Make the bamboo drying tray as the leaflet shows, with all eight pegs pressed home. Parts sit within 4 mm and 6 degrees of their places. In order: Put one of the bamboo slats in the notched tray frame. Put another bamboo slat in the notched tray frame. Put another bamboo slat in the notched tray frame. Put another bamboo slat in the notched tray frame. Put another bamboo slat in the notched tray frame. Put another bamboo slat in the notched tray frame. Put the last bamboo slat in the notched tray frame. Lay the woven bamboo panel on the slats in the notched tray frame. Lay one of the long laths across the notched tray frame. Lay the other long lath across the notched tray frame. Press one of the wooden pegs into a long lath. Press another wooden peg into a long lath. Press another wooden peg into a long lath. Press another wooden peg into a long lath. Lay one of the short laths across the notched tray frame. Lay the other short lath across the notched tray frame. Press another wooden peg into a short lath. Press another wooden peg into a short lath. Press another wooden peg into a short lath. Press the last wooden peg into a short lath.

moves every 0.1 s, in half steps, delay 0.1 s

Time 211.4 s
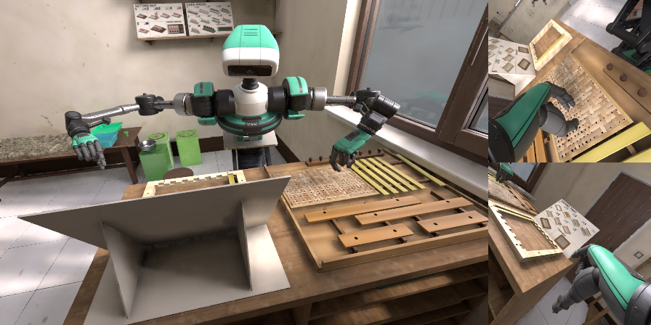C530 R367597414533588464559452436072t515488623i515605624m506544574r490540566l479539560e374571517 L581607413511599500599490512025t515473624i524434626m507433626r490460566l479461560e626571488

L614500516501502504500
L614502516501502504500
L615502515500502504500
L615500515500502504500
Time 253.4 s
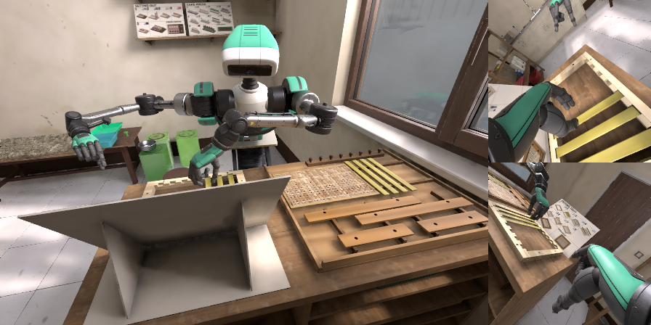C530 R367597414533588464559452436072t515488623i515605624m506544574r490540566l479539560e374571517 L460605395499600498599501516024t515473624i523433625m507434626r490460566l478461560e560570433

B503472500
B504460500
L491502499 B504454500
B504452501
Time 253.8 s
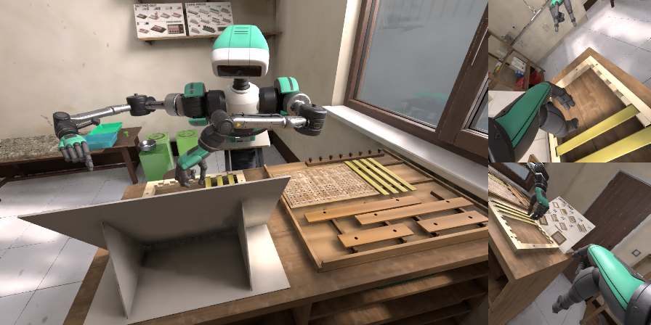C530 R355597412532588464559452435072t515488623i515605624m506544574r490540566l479539560e364571516 L447605393499600498599502516024t515473624i523433625m507434625r490460566l478461560e549570432

B504455501
B503464500
B502477500
hold
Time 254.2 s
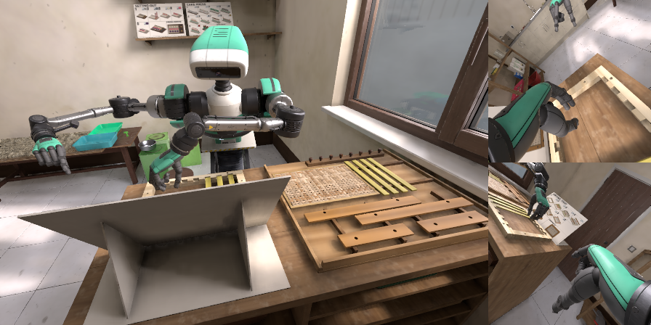C530 R337598409533587464559451436072t515488623i515605624m506544574r490540566l479539560e346571512 L430605390499600498599501516024t515473624i523433625m507434625r490460566l478461560e531570429

hold
hold
hold
hold
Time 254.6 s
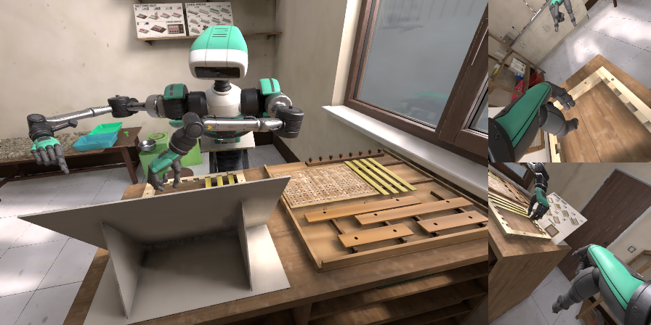C530 R337597409532588464560452436072t515488623i515605624m506544574r490540566l479539560e344571512 L430604390499600498599502516024t515473624i523433625m507434625r490460566l478461560e529570429

hold
hold
L506498500
L520498503
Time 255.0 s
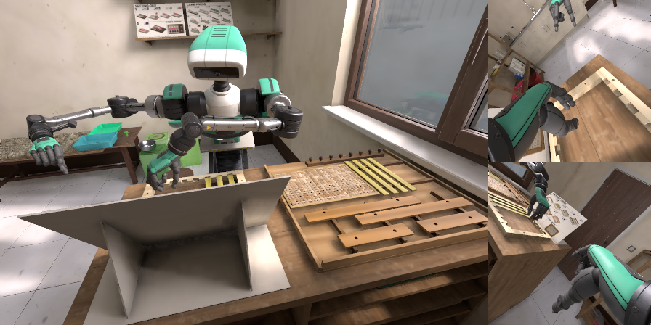C530 R337597409533588464559452436072t515488623i515605624m506544574r490540566l479539560e343571512 L430605390499600498599501516024t515473624i523433625m507434626r490460566l478461560e529570428

L541500506
L568500510
L589498513
L602498514e591506524
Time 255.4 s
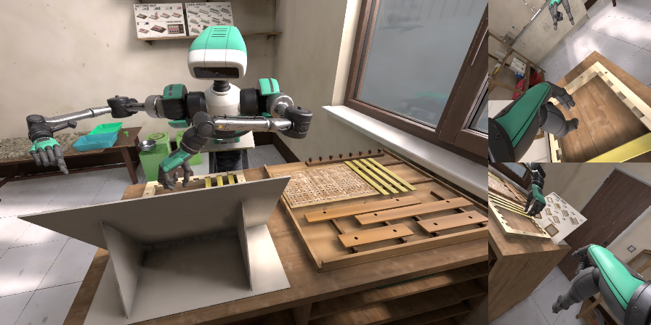C530 R337597409533588464559452436072t515488623i515605624m506544574r490540566l479539560e344571512 L440605392499600498599502516024t515473624i523433625m507434626r490460566l478461560e537571429

L607500516502500499500e594504532
L610502517e593506539
L611504519e588510545
L610502517e584508551
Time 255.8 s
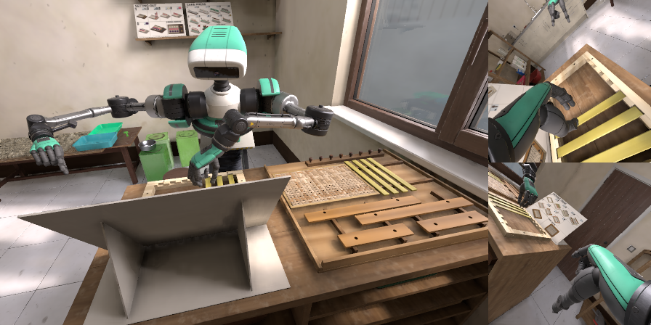C530 R337597409533588464559452436072t515488623i515605624m506544574r490540566l479539560e344571512 L463605395499600498599502516024t515473624i523433625m507434626r490460566l478461560e557572436

L611502515
L612502516
L610502517
L609502515
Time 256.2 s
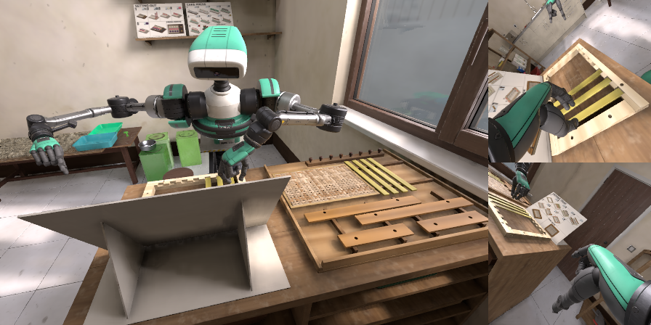C530 R337597409533588464559452436072t515488623i515605624m506544574r490540566l479539560e344571512 L486605399498600498599502516024t515473624i523433625m507434626r490460566l478461560e574575448

L609502515503498497500e557494570
L611502515e551490570
L611500515502500499500e545492571
L611502515
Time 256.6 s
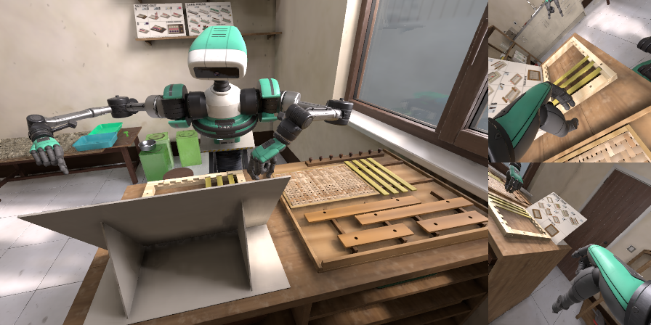C530 R337597409533587464559452436072t515488623i515605624m506544574r490540566l479539560e344571512 L509606402499600498598501517024t515473624i523433625m507434626r490460566l478461560e587574463

L611500515
L611500515
L611500515
L609502515
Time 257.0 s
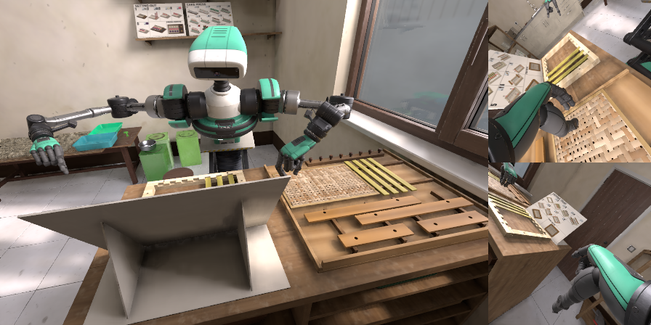C530 R337597409533587464559452436072t515488623i515605624m506544574r490540566l479539560e344571512 L532606405499600498599501517024t515473624i523433625m507434626r490460566l478461560e594573478

L611502515
L611502515
L609502515
L609502515501498497500
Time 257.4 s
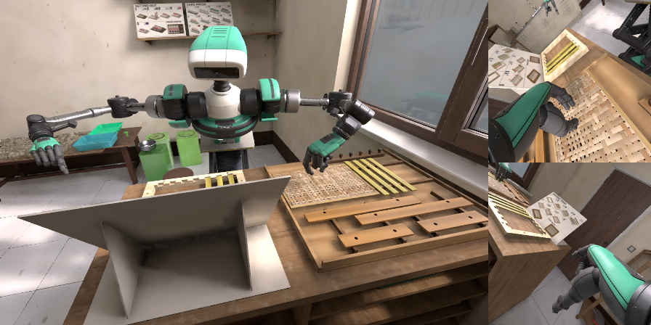C530 R337597409533588464559452436072t515488623i515605624m506544574r490540566l479539560e344571512 L556606408499600498599501517024t515473624i523433625m507434626r490460566l478461560e597572489

L609500515
L609500515502500499500
L609502515502500499500
L609502515
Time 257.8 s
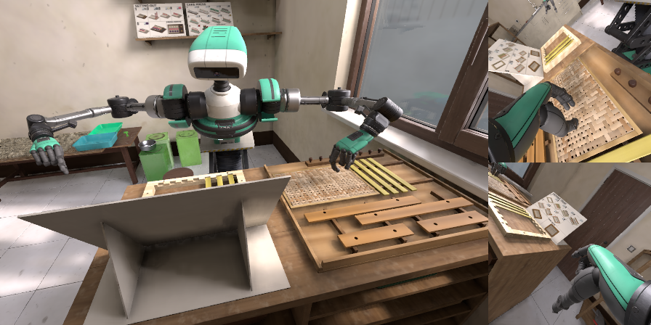C530 R337597409533588464559452436072t515488623i515605624m506544574r490540566l479539560e344571512 L579607412499600499598501518024t515473624i523433625m507434626r490460566l478461560e598570494

L609500515
L609500515e498498484
L606502514e495498472
L602502514501500497500
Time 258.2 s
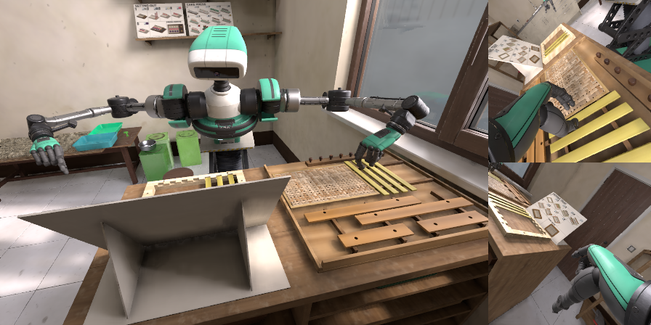C530 R337597409533588464559452436072t515488623i515605624m506544574r490540566l479539560e344571512 L602607415499600499598501518024t515473624i523433625m507434626r490460566l478461560e597570493

L595506512
L576514509
L556522506
L532528505
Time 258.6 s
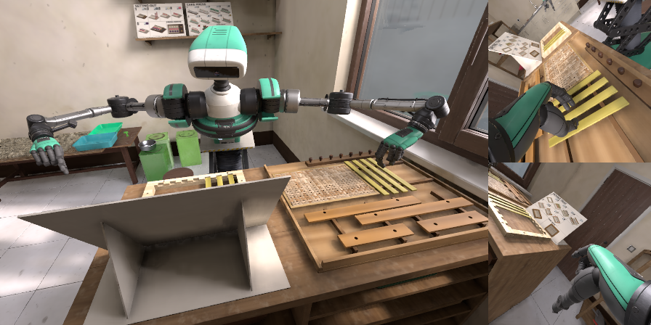C530 R337597409533588464559452436072t515488623i515605624m506544574r490540566l479539560e344571512 L620609418499600499598501518024t515473624i523433625m507434625r490460566l478461560e596571484

L513526501
L502516499501500497500
hold
hold
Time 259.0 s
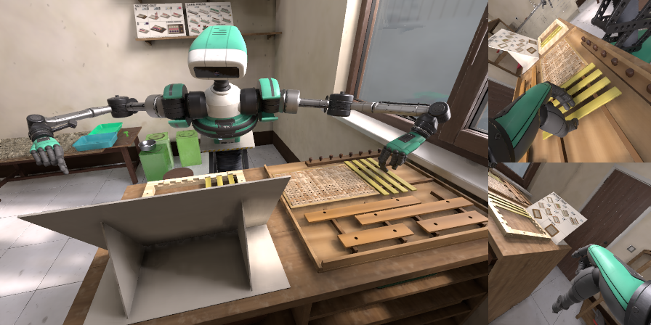C530 R337597409533588464559452436072t515488623i515605624m506544574r490540566l479539560e344571512 L623613418500600500598500518024t515473624i523433625m507434625r490460566l478461560e595572481

hold
hold
hold
hold
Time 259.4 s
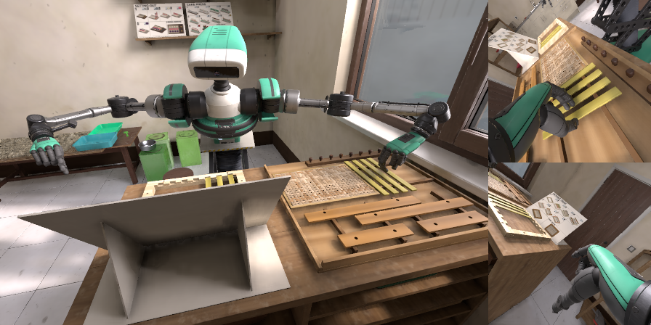C530 R337597409533588464559452436072t515488623i515605624m506544574r490540566l479539560e344571512 L623613418500600500598500518024t515473624i523433625m507434625r490460566l478461560e595572481

hold
hold
hold
hold
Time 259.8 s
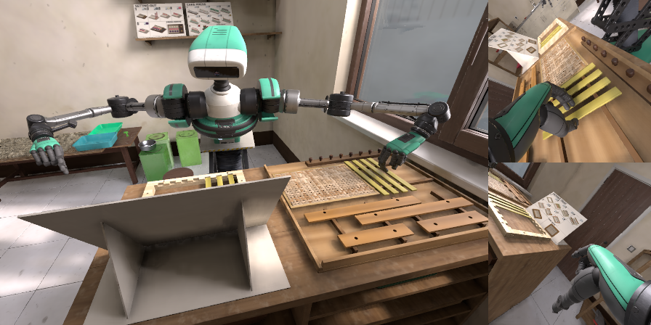C530 R337597409533588464559452436072t515488623i515605624m506544574r490540566l479539560e344571512 L623613418500600500598500518024t515473624i523433625m507434626r490460566l478461560e595572481

hold
hold
hold
L500500500
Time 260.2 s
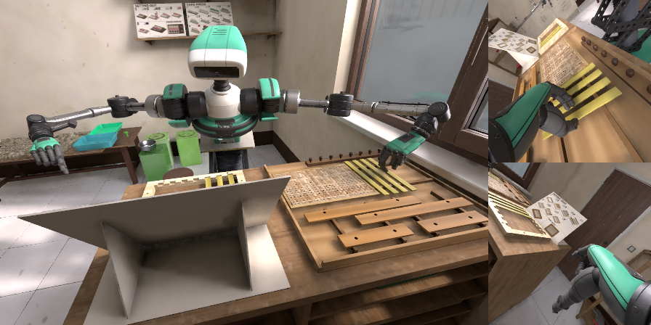C530 R337597409533588464559452436072t515488623i515605624m506544574r490540566l479539560e344571512 L623613418500600500598500518024t515473624i523433625m507434625r490460566l478461560e595572481

hold
hold
hold
hold
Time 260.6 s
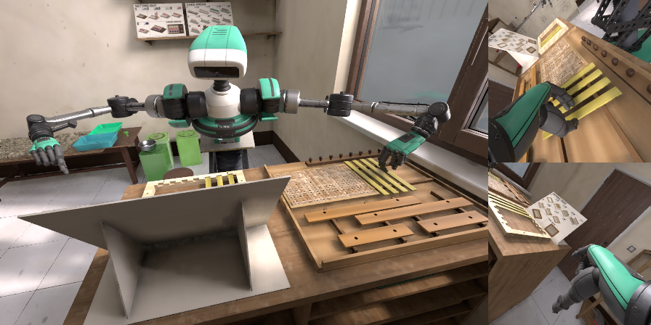C530 R337597409533588464559452436072t515488623i515605624m506544574r490540566l479539560e344571512 L623613418500600500598500518024t515473624i523433625m507434625r490460566l478461560e595572481

hold
hold
hold
hold
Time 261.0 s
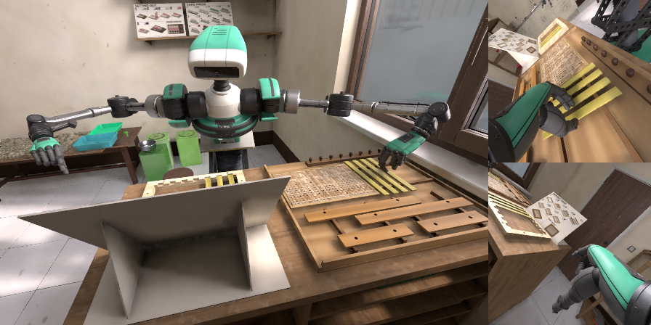C530 R337597409533588464559452436072t515488623i515605624m506544574r490540566l479539560e344571512 L623613418500600500598500518024t515473624i523433625m507434626r490460566l478461560e595572481

hold
hold
hold
hold
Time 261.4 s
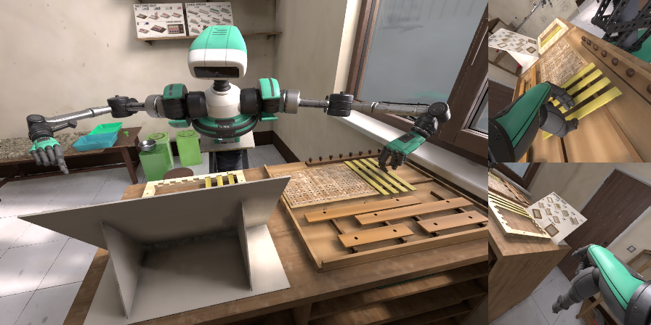C530 R337597409533588464559452436072t515488623i515605624m506544574r490540566l479539560e344571512 L623613418500600500598500518024t515473624i523433625m507434625r490460566l478461560e595572481

hold
hold
hold
hold
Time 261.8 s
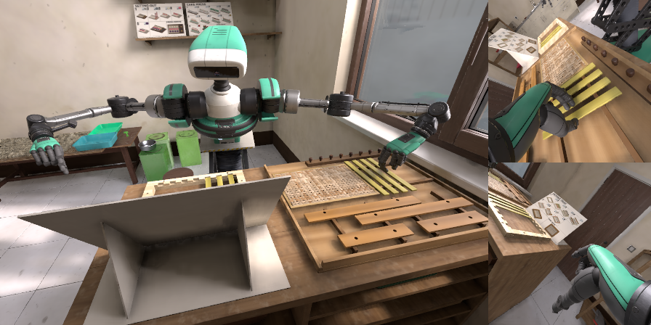C530 R337597409533588464559452436072t515488623i515605624m506544574r490540566l479539560e344571512 L623613418500600500598500518024t515473624i523433625m507434625r490460566l478461560e595572481

hold
hold
L508506499t500503500i500498500m500498500
L516514498m500497500
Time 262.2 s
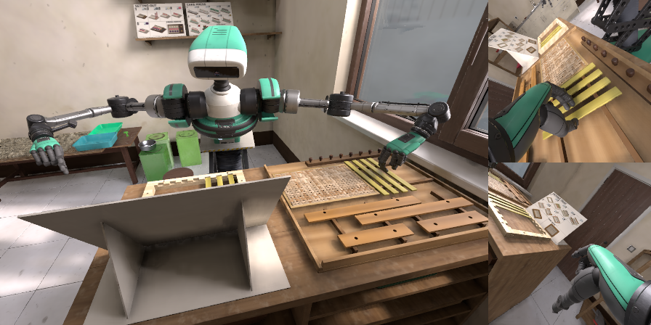C530 R337597409533588464559452436072t515488623i515605624m506544574r490540566l479539560e344571512 L623614418500600500598500518024t515473624i523433625m507434626r490460566l478461560e595572481

L512514497i500498500
L506510500
L508506503
L512502504
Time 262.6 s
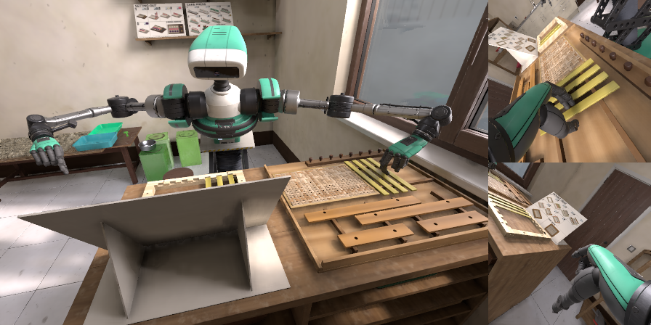C530 R337597409533588464559452436072t515488623i515605624m506544574r490540566l479539560e344571512 L625616418500600500598500518030t514475624i523431625m507431626r490460566l478461560e594572477

L516500502
L513500501
L503502501
L494504500
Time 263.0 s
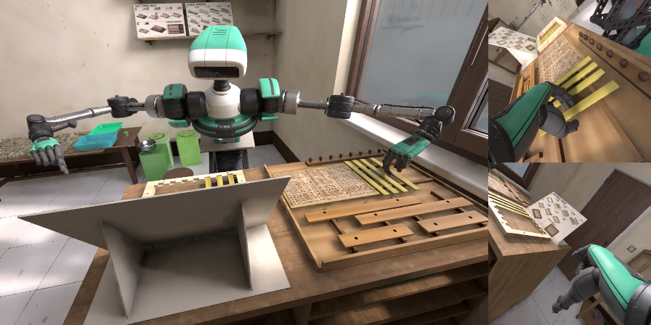C530 R337597409533588464559452436072t515488623i515605624m506544574r490540566l479539560e344571512 L628617419500600500598500518030t514476624i523431625m507431626r490460566l478461560e592572473

L494506500
hold
hold
L500500500
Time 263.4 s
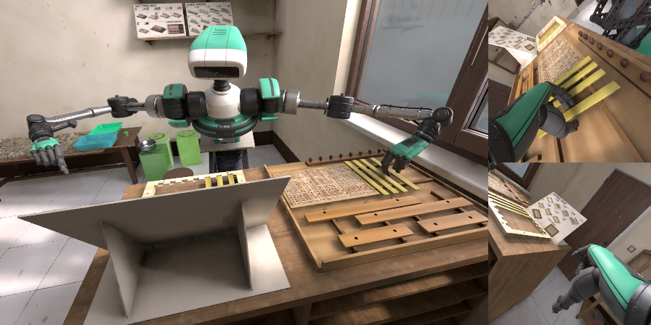C530 R337597409533588464559452436072t515488623i515605624m506544574r490540566l479539560e344571512 L627618418500600500598500518030t514476624i523431625m507431625r490460566l478461560e593573475

hold
hold
Lm499500500
hold
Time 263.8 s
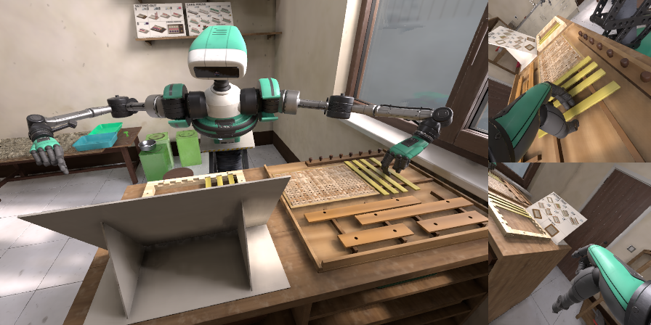C530 R337597409533588464559452436072t515488623i515605624m506544574r490540566l479539560e344571512 L627618418500600500598500518030t514476624i523431625m507431625r490460566l478461560e593573475

Lt501498500i500502500m500502500
Lt501495500i500505500m500505500
Lm500505500
Lt500496500i500505500m500505500
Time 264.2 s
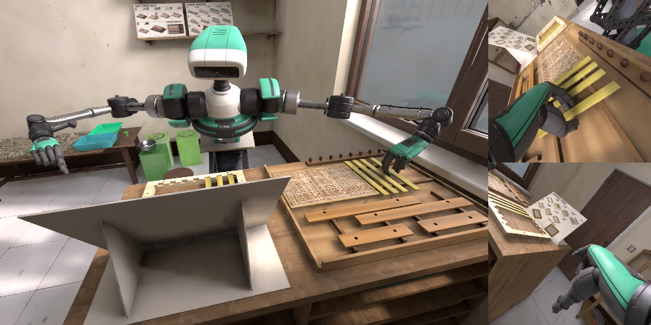C530 R337597409533588464559452436072t515488623i515605624m506544574r490540566l479539560e344571512 L627618418500600500598500518024t515472624i523434625m506434626r490460566l478461560e593573475

Lt500496500i500504500m500504500
Lt500495499i500503499m500503499l500500499
Lt501484495i499508497m500508496r500500497l501500498
Lt502475490i498512495m500512494l501500497
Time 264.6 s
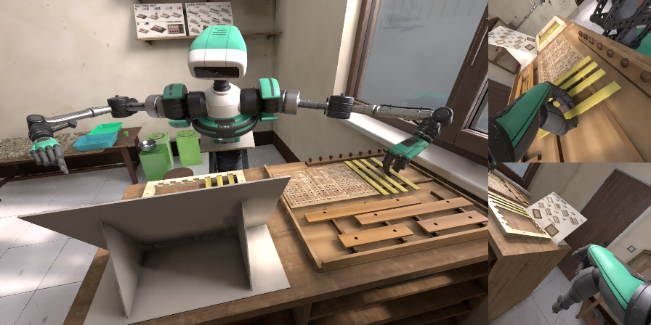C530 R337597409533588464559452436072t515488623i515605624m506544574r490540566l479539560e344571512 L627618418500600500598500518017t515469624i524438625m506438625r490460566l478461559e593573475

Lt502478491i498510496m499510495r500500497
Lt502478492i499511497m499511496r500500497l501499497
L500498500r500500497
L500482500i499512496r500500497l500500498
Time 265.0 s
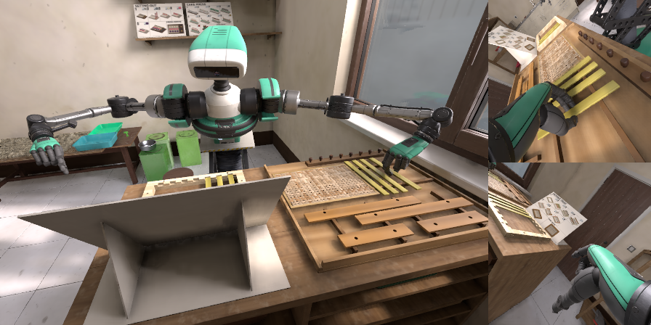C530 R337597409533588464559452436072t515488623i515605624m506544574r490540566l479539560e344571512 L627618418500600500598500518015t515468623i524438625m506438625r490460562l479460556e593573475

L497464499t502481494i498510497m500510496r500500497l500500498
L472454494499500498500t501484495i498508497m500508496l500500498
L443456490501500497500t501486496i499507498m499507497r500499497l500499498
L415470490500500496500t501488496i499506498m499506497l500499498
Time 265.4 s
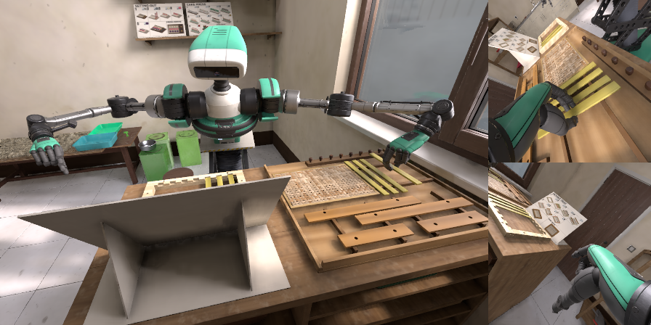C530 R337597409533588464559452436072t515488623i515605624m506544574r490540566l479539560e344571512 L623611417501600500598499518015t515468624i523438625m507438625r490460559l479460553e594571477

L397486489500500496500m499505498
L385496487501500497500r500499499l500499499
L385500485501500497500t501486496m500506498
L385500485501500497500t502484495i499508498m500508497r499499499
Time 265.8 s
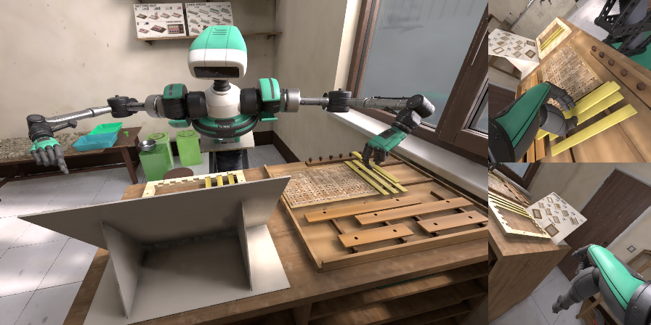C530 R337597409533588464559452436072t515488623i515605624m506544574r490540566l479539560e344571512 L602608415505600501598495518015t515469624i523438625m506438625r490459557l478459551e597571490

L386500484499500496500t502483495r499499499
L386500484499500496500r499498499
L386500484501500497500t501485495i499508497e501496491
L386502484501500497500t501486496m500507497r500499500
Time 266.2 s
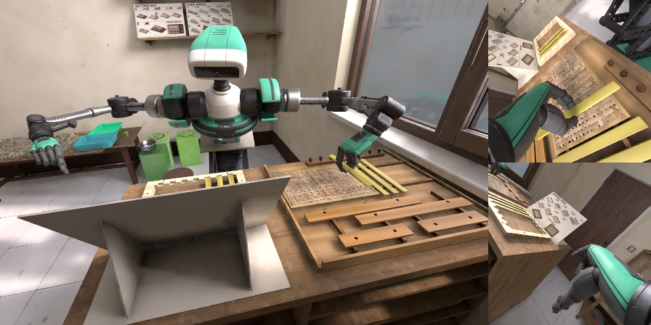C530 R337597409533588464559452436072t515488623i515605624m506544574r490540566l479539560e344571512 L579608412509600501598490517015t516468624i523438625m506438625r490457556l478459551e597570493

L388500484499500496500t501488496i499507497m500506497
L388502484500500496500i499506498
L388500484500500496500t501487496
L386498484500500496500t501484495i499507498m499507497
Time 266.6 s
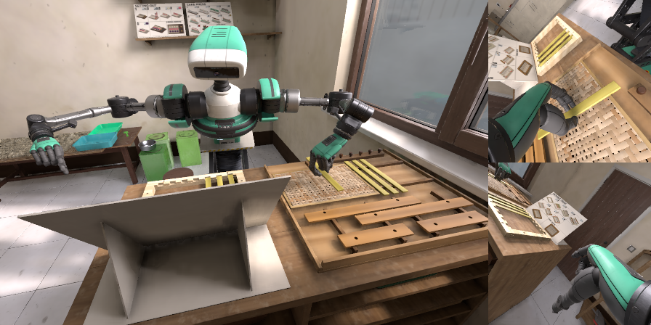C530 R337597409533588464559452436072t515488623i515605624m506544574r490540566l479539560e344571512 L555608408513599502598487517015t516469624i523438625m507438625r490457556l478459551e597571487

L386498484499500496500t501482494i499509497m499508497
L387498486499500496500e477504436
L387500486500500496500e471502432
L387500486500500496500e465504428
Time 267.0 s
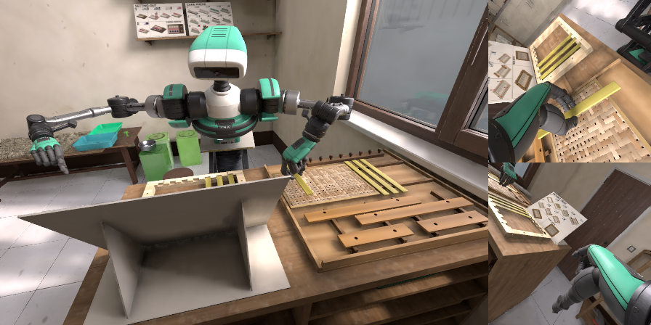C530 R337597409533588464559452436072t515488623i515605624m506544574r490540566l479539560e344571512 L532608405517599502597483517015t515468624i524438625m506438625r490457556l478459551e593573474

L387500486500500496500e454504421
L388500484500500496500e448504422
L388500484499500496500e442500424
L389502485498500494500e435496427
